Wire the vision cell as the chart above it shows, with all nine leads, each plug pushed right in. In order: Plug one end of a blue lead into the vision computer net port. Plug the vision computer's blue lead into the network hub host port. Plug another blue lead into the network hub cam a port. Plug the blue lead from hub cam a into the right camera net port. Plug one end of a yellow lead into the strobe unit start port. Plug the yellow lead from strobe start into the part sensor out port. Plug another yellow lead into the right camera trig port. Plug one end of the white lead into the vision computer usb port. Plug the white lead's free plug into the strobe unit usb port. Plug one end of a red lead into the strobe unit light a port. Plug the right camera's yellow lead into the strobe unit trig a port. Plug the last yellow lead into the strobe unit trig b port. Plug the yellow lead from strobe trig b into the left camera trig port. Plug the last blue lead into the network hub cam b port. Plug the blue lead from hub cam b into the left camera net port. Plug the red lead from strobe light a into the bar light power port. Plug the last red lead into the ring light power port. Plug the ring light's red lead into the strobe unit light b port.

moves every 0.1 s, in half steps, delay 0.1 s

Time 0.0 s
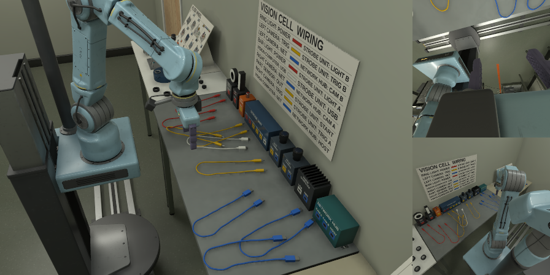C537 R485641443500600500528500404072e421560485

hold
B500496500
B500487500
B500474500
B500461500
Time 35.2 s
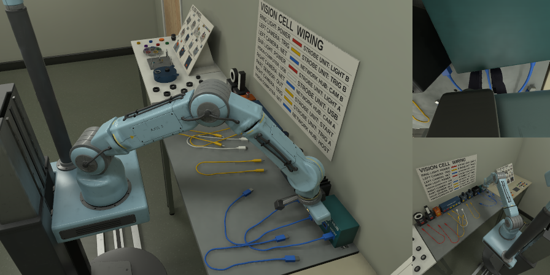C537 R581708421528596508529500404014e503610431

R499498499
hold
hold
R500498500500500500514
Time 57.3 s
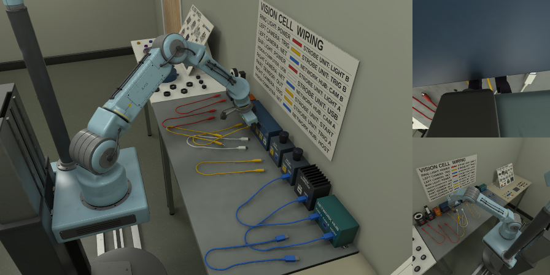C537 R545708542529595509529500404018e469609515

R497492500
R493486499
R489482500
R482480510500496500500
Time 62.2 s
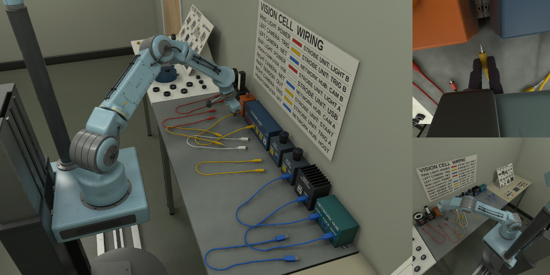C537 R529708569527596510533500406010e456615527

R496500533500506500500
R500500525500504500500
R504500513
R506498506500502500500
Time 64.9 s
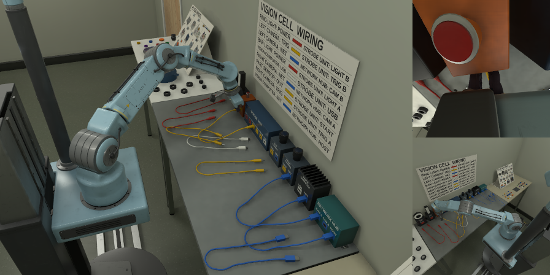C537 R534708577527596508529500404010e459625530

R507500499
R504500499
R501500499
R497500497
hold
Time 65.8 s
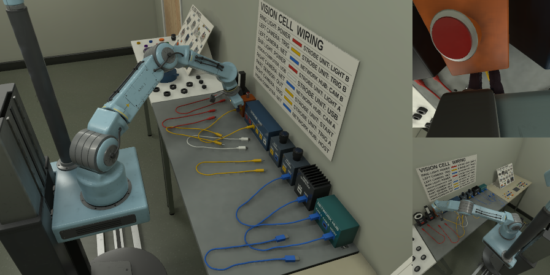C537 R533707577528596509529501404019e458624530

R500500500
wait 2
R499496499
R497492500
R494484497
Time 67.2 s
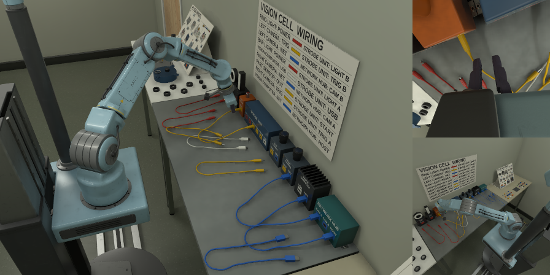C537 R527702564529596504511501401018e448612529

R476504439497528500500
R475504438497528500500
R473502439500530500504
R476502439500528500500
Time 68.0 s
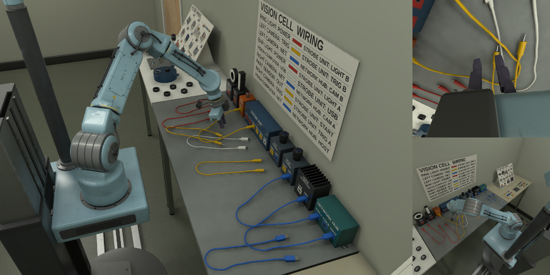C537 R516703537528596492468501405019e438604528

R485506462500522500500
R486512463500514500500
R485514462
R486514466
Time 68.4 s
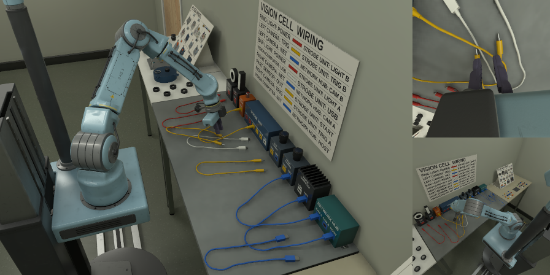C537 R512705528526596488456501410019e437602527

R490514473
R494510483
R496506490
hold
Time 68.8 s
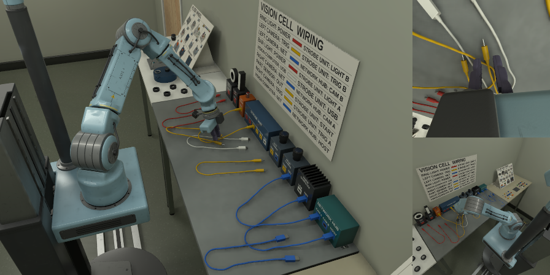C537 R510707523526596488456501410019e438601526

hold
hold
R501502499
R503506500
R506510500500498500500
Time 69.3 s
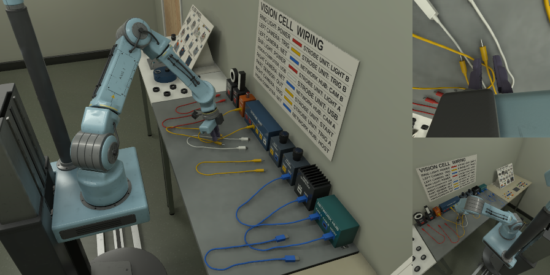C537 R510707523526596488456501410019e439601526

R506514500
R506518500497498500500
R504520499
R503520500500500500500
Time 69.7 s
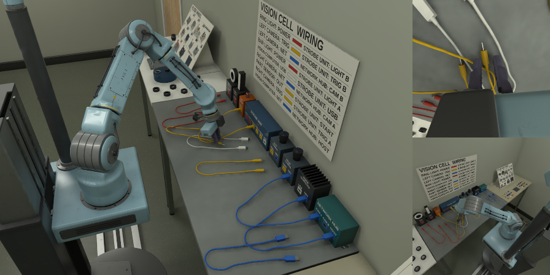C537 R511711523526596487457499410019e441604527

R501516499
R500510500
R500506500
hold
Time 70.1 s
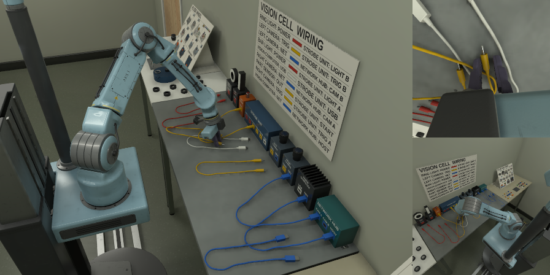C537 R512714523526596487457500410019e443605527

hold
R500500500500500500481
hold
hold
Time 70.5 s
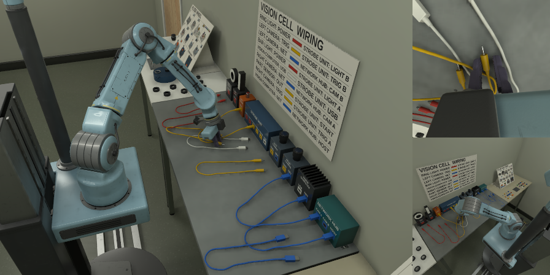C537 R512714523526596487457500410017e443605527

hold
hold
hold
hold
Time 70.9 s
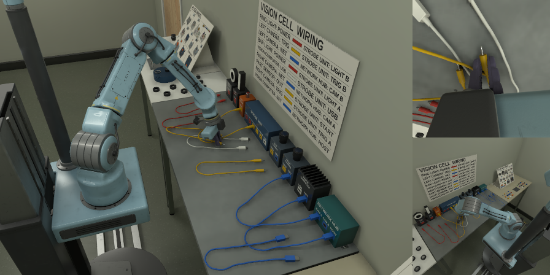C537 R512714523526596487457500410010e443605527

hold
R500498500
R501494499
R501486499
R501478499
R504470499
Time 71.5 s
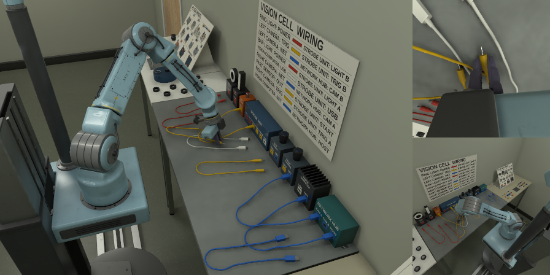C537 R512713523526596487457500410010e443604527

R507466496
R513464487
R519462476500498500500
R528472466500490500500
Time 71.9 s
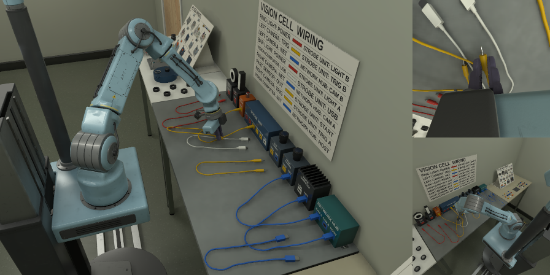C537 R514705521526596487457500410010e442599523

R536484462499482499500
R540496458499482499500
R541500454501482499500
R541500451501482499500
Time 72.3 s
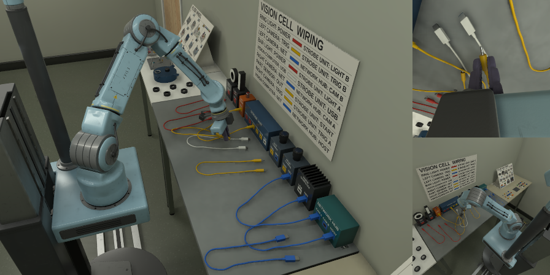C537 R520702513528595489467499406010e449595517

R540498452499482499500
R541500454499482499500
R543502452501482499500
R544502451501482499500
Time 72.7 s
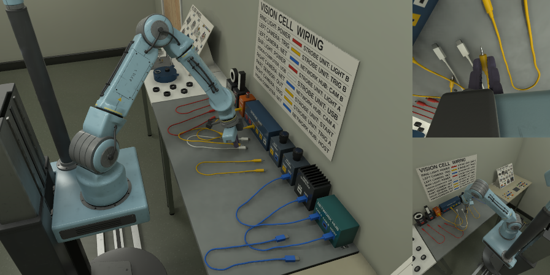C537 R531702501530595494482500402010e464590502

R544500451499482499500
R543498452499482499500
R540498452501482499500
R543500452501482499500
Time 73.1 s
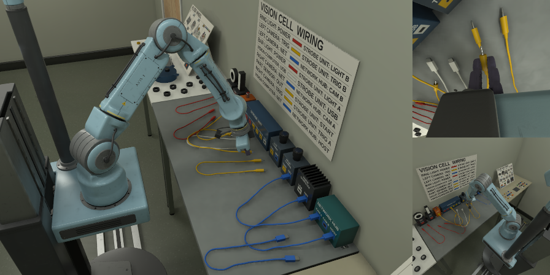C537 R539702492531595497494499400010e472589493

R544502454499480499500e541504442
R544506456499480499500
R544512459501480499500
R543516463501480499500
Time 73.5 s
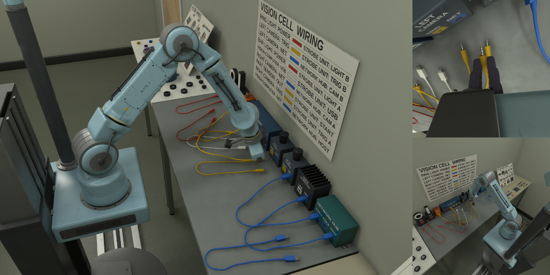C537 R549703481532595503510499401010e484591476

R538520471501480499500
R531518480501482499500
R526516483499484499500
R518510490500488500500
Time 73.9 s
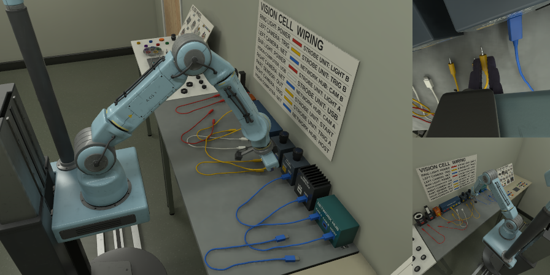C537 R557706475532594508523500403010e490594467

R516506496501494499500
R511504497
R508502500
hold
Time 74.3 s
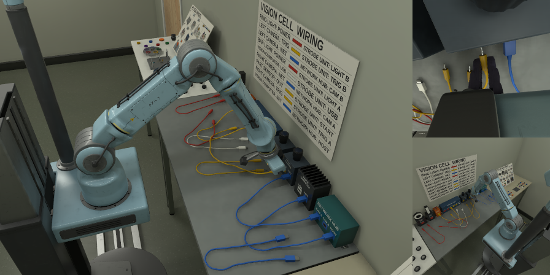C537 R560708474533594510529500404010e493597464

hold
hold
hold
hold
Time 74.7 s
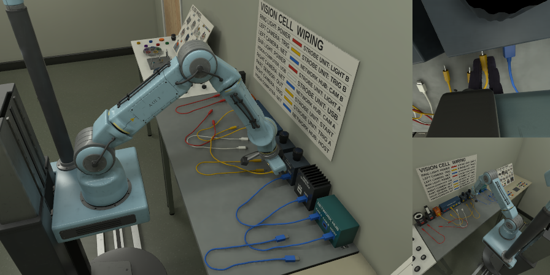C537 R561708474533594510529500404010e493597464

R500500500499498501500
hold
R501498501
R504498499
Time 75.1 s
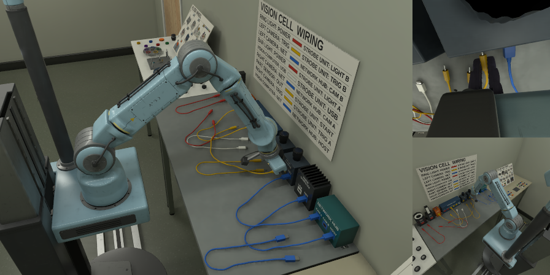C537 R561708474532594509529499404010e493597464

R504498499
R506498500
hold
R504500501
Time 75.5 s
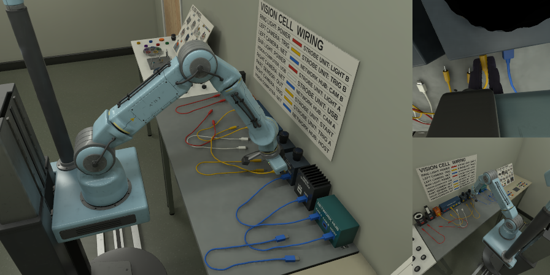C537 R562708474532594509529499404010e493597464

R507500501
R508500503
R508500503
R510500501
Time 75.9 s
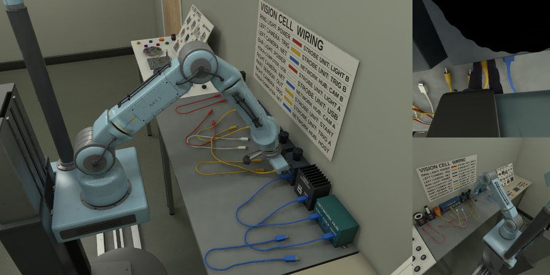C537 R563708474532594509529500404010e494598465

R510500501
R510500501
R511500503e503506509
R514500503
